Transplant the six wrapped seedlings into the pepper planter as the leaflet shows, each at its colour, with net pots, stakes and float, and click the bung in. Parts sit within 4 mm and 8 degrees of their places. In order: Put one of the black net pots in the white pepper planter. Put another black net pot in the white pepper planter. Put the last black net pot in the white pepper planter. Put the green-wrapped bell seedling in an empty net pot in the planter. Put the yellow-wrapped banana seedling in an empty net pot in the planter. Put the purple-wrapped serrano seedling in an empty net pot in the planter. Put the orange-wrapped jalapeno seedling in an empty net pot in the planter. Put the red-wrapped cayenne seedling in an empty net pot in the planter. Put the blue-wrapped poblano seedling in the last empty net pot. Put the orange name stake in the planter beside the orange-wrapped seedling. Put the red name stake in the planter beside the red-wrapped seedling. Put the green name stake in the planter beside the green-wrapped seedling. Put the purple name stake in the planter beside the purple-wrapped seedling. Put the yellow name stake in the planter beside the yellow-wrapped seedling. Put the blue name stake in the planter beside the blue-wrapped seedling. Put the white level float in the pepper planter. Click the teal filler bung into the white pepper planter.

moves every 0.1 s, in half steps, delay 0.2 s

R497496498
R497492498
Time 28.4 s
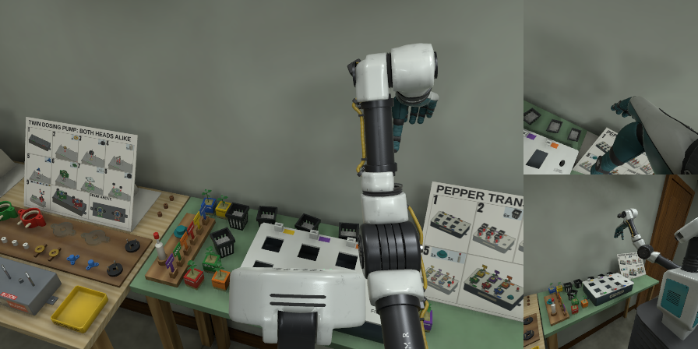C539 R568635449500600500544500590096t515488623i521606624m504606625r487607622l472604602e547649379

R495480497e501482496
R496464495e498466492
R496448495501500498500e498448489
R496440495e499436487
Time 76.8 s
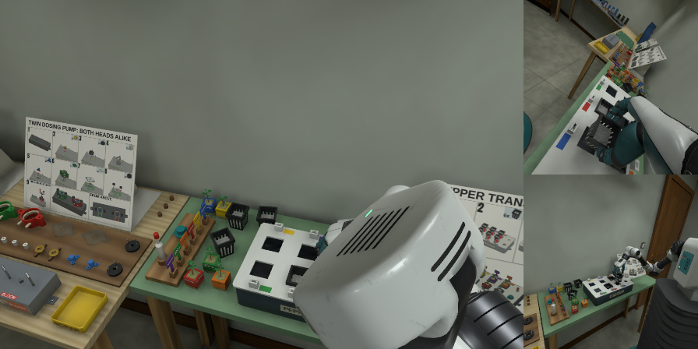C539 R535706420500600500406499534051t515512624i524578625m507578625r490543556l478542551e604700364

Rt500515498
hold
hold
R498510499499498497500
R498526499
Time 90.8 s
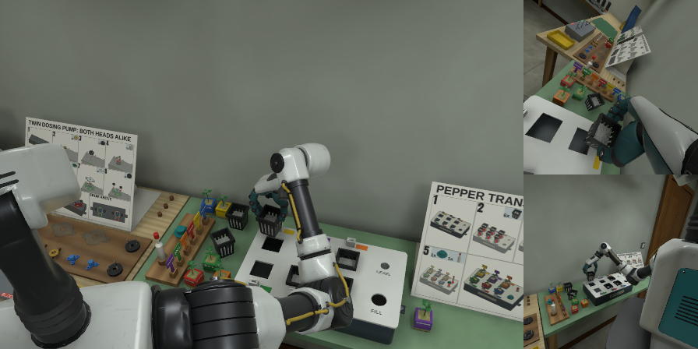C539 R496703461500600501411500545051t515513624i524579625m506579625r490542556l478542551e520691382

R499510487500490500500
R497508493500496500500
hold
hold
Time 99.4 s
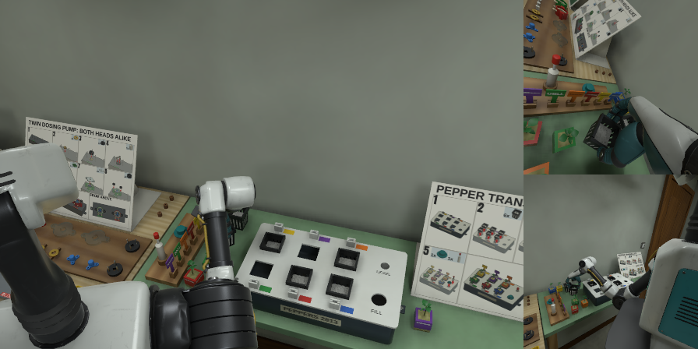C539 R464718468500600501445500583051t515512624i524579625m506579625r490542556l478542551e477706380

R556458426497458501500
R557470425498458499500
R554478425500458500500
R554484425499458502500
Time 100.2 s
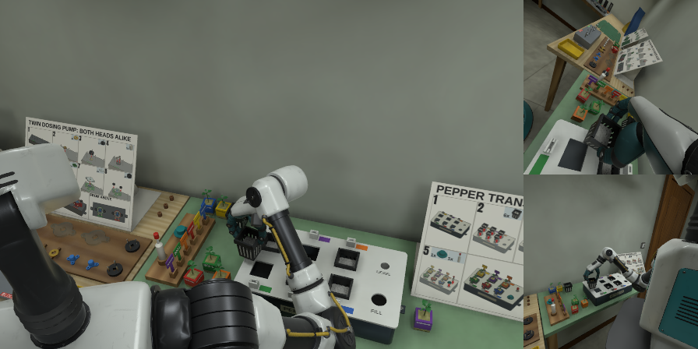C539 R484705442501600501410500544051t515512624i524579625m506579625r490542556l478542551e529694366

R512500482499490502500
R504504493
R498504499
R497502501
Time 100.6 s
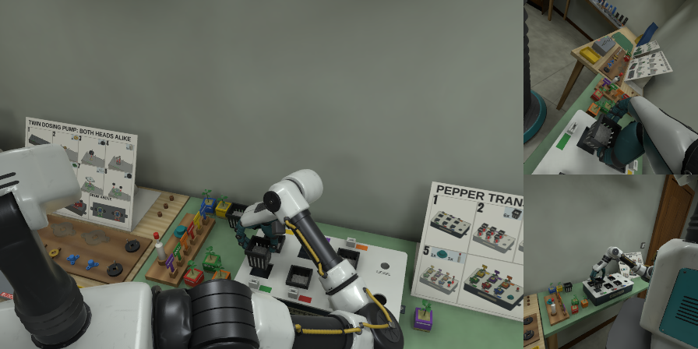C539 R489705436500600501406500534051t515512624i524579625m506579625r490542556l478542551e539686362

hold
hold
hold
hold
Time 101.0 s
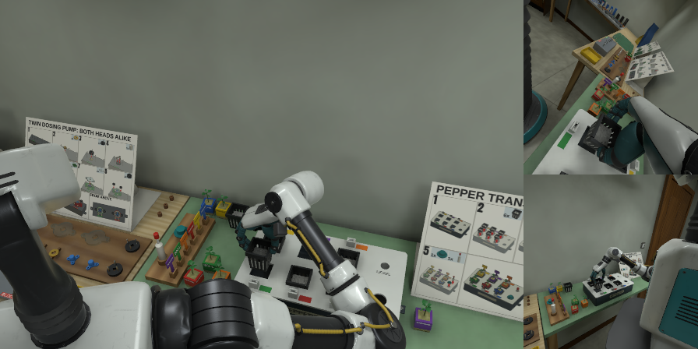C539 R489706436500600500406500534051t515512624i524579625m506579625r490542556l478542551e539686362

hold
hold
hold
R494498501
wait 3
R497510501498496499500
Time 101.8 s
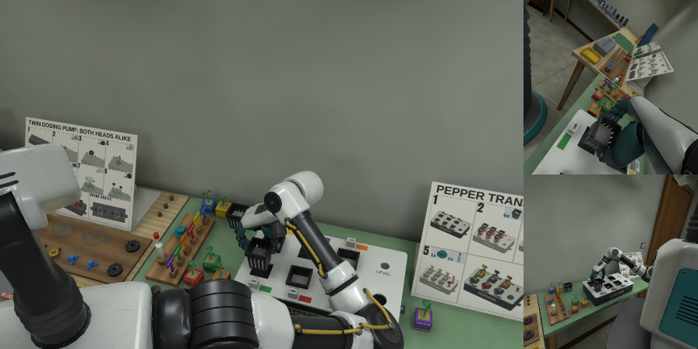C539 R488706437500600500406499534051t515512624i524579625m506579625r490542556l478542551e538687362

R497526501498494499500
R497546501t502515498r500501500l500500499
R498554499
R498556499
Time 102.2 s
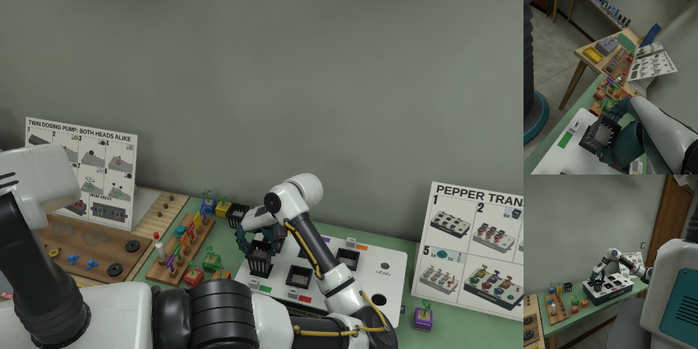C539 R488710437500600500405500531051t515512624i524579625m506579625r490542556l478542551e536689362

R497548498
R498536499
R498526499
R497516501
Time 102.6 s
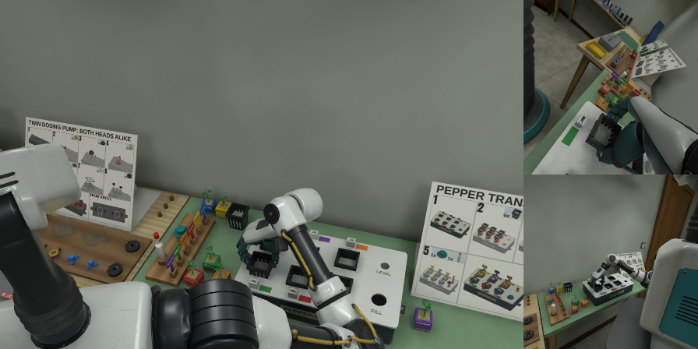C539 R488721437500600499405500531051t516512624i524579625m506578625r490543556l478542551e531696359

R497510501t500512499i499494500m500494499
R497504501t500504500i500498500m500498500
Rt500499500i500501500m500501500
Rt500497500i500503500m500503500
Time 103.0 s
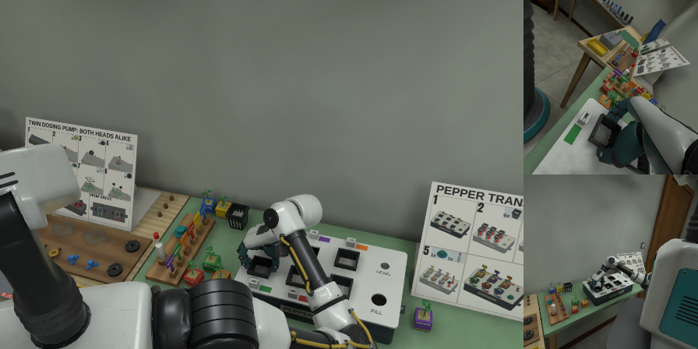C539 R488724437500600499405500531052t516512624i524579626m507579626r490543556l478542551e529697358

Rt500495500i500505500m500505500
Rt500491500i500510500m500511500r500499502l501499504
Rt499495500i500508500m500509500r500498506l500499503
Ri500504500r500499504l501498506
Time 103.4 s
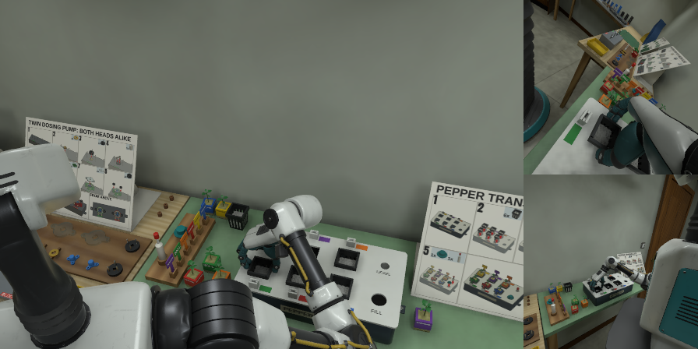C539 R488724437500600500405500531060t516508624i524583626m507583626r490543556l478542551e529697358

Rm500501500l500499503
Rr500500502
Rl500500502
Rr500500502
Rr500500502
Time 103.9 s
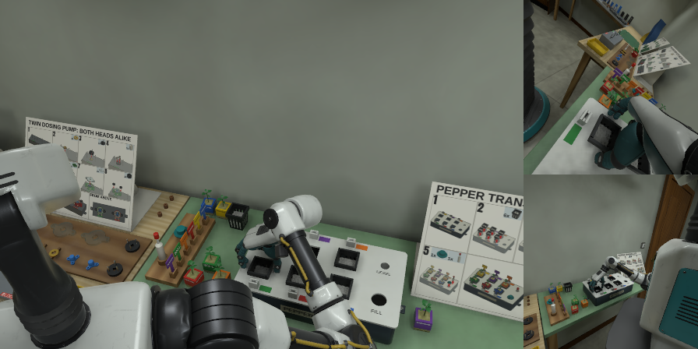C539 R488724437500600499405500531071t515504624i524589626m507590626r490541562l478540556e529697358

Rr500500502l501500502
R498486499r500500502
R497466501501504498500
R495452511501512498500r500499501
R489454528500524500500r500499501
R483466544500534500500
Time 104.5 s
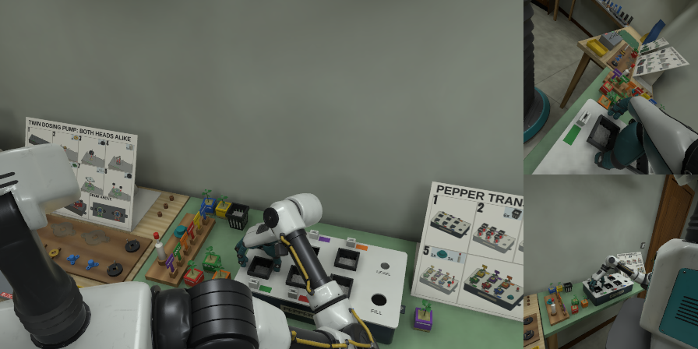C539 R488722437500600500405500532071t515504624i524589626m507590626r490541565l479539559e530696359

R481478554500540500500
R482486557500542500500
R482488557500542500500
R479490558501544498500
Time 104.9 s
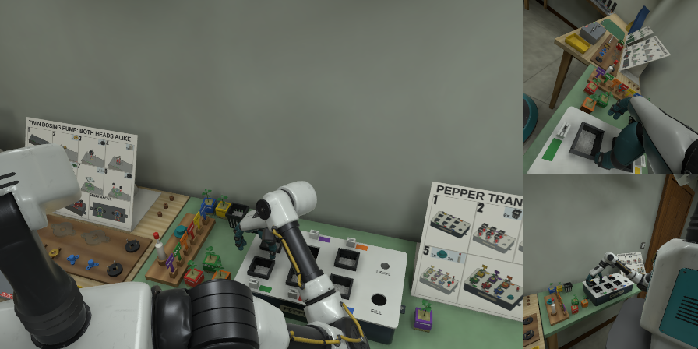C539 R486715446500600500415500553071t515504624i524589626m507590626r490540566l479539560e520701366

R479492558501544498500
R479494558501544498500
R482496557501542498500
R482496557501542498500
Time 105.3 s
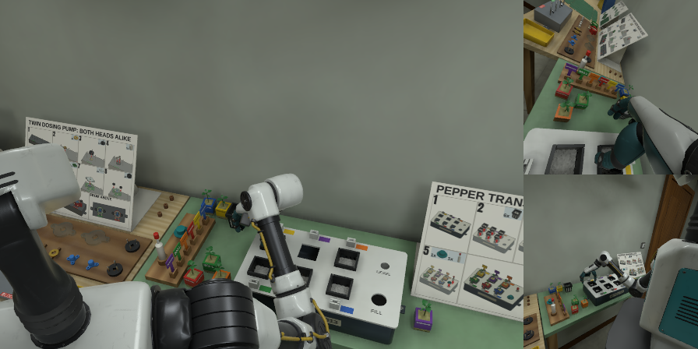C539 R482714457500600499434500575071t515504624i524589626m507590626r490540566l479539560e503705374

R482496557501544498500
R480498559501544498500
R480498559501544498500
R480500559501544498500
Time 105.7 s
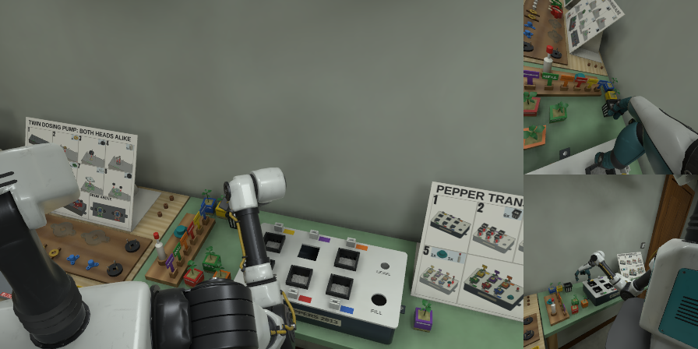C539 R479713468499600499458500591071t515504624i524589626m507590626r490540566l479539560e487705381

R482500557501544498500
R482502557501544498500
R483502558501544498500
R482506557501544498500
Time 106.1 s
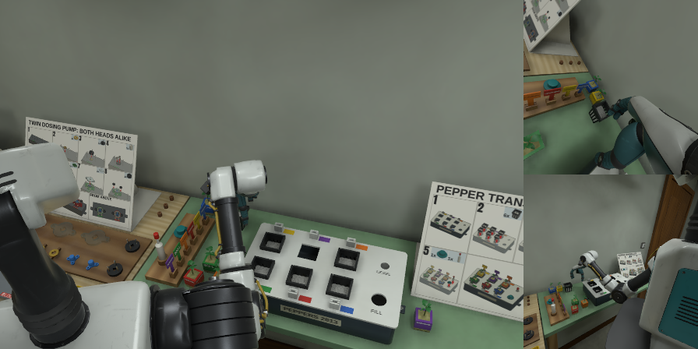C539 R476714479499600499482501598071t515504624i524589626m507590626r490540566l479539560e477702386

R482510557501542498500
R482514553501540498500
R485516548502538497500
R489520536501530498500
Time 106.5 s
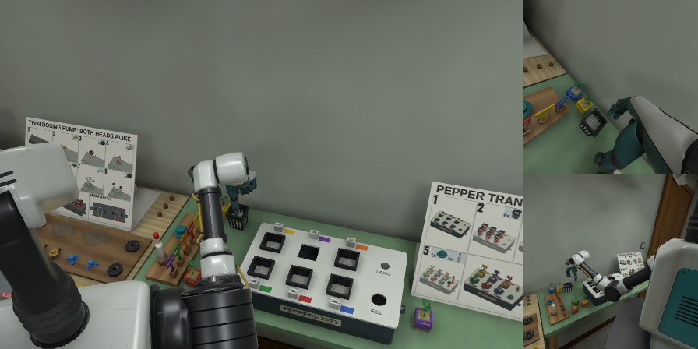C539 R472716491499600499514501599071t515504624i524589626m507590626r490540566l479539560e466694394

R491522525503522499500
R494520513503516499500
R497514505501510498500
R497506501500506500500
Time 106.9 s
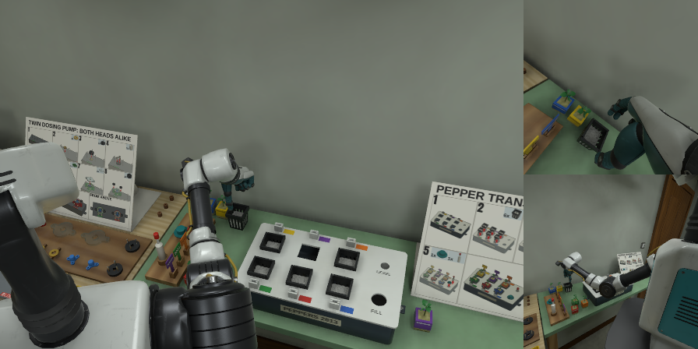C539 R470720498500600500532501595071t515504624i524589626m507590626r490540566l479539560e463690397

hold
hold
hold
R499498497
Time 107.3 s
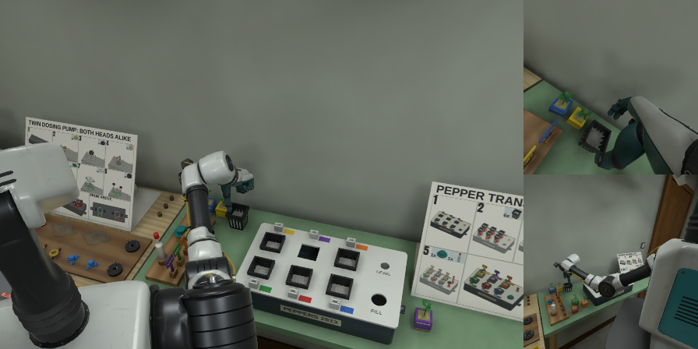C539 R470722499500600500536500593071t515504624i524589626m507590626r490540566l479539560e463689398

R499500497
R501512496
R502526497
R502538497
R501540498
R499534497
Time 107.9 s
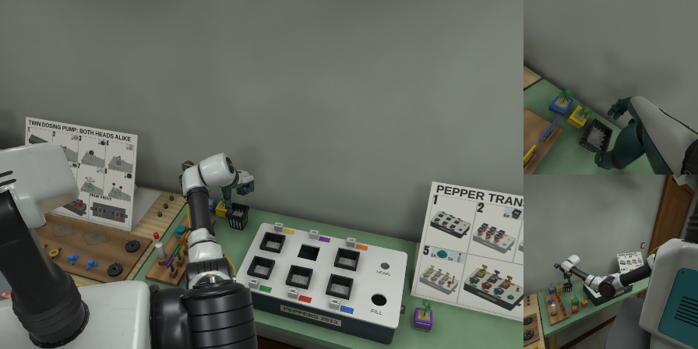C539 R470724499500600500536500593071t515504624i524589626m507590626r490540566l479539560e463690397

R499524497
R498514496
R497508498
hold
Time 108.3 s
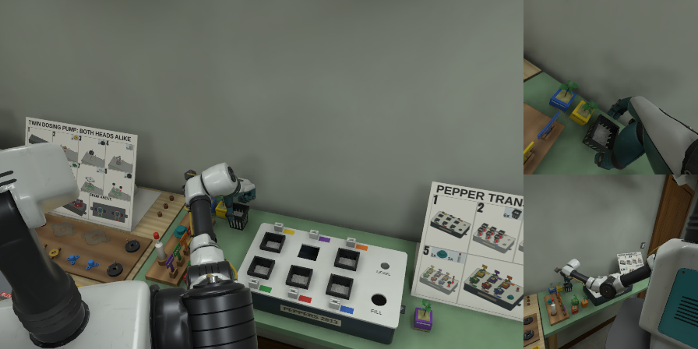C539 R471732499500600499536501593071t515504624i524589626m507590626r490540566l479539560e464691396

hold
R499496497
Rt500512500i500489500m500488500
hold
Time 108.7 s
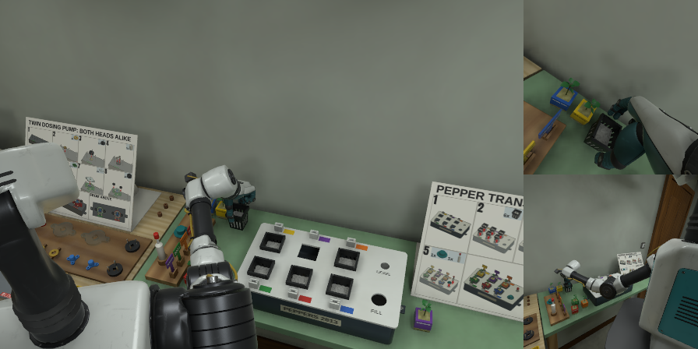C539 R470733499500600500536500593071t515504624i524589626m507590626r490540566l479539560e464691396

Rt500511500i500489500m500488500
Rt500499500i500500499m500499500
Rt500505500i499498500m500498499r500500499
Rt501511499i499496499m500496498r500500497l500500497
Rt501516498i499494499m499494498
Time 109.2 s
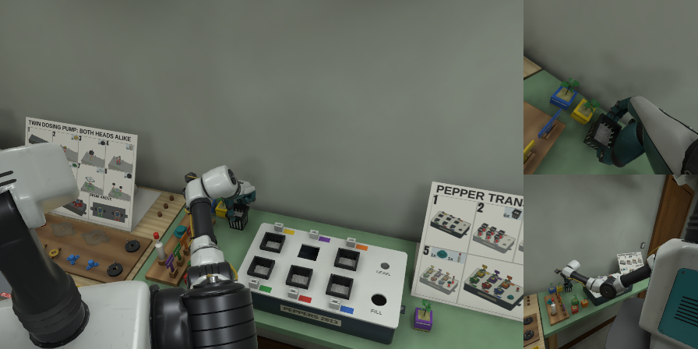C539 R470733499500600500536500593054t515511625i524580625m507580626r490540566l479539560e464692396

Rt501514498i500494499r500500497l501500497
Rt501515498i500492499m500492498r500500497l501501498
Rl501501498
Rr500500497l500500498
Rl500500498
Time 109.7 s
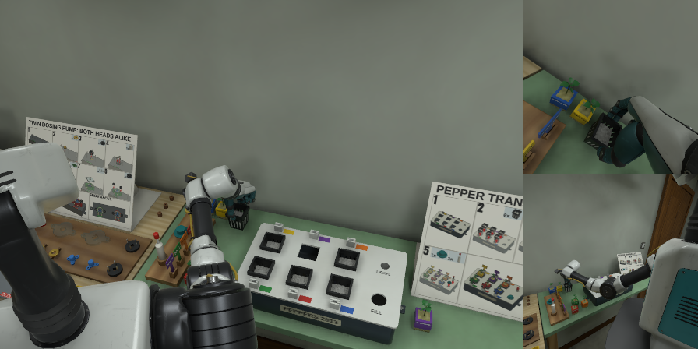C539 R471733499500600500536500593051t515513624i524580625m506580625r490540561l479540556e464692396

Rm499492499r500501497l500500498
hold
Rr500501498l500501498
hold
R498494496
